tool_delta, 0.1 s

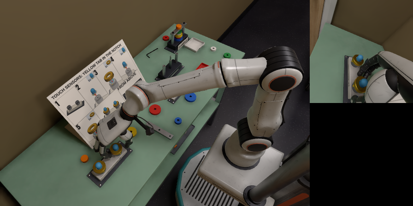R -172 836 380, 1 100 -1, -92 1 -40, 60, tips 21 26 176, 34 107 178, 9 107 178, -14 57 94, -31 55 84. Camera 1749, -2 81 59, 100 2 0

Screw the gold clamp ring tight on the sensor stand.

R499501499500501471499t500500500r500501500l501500500
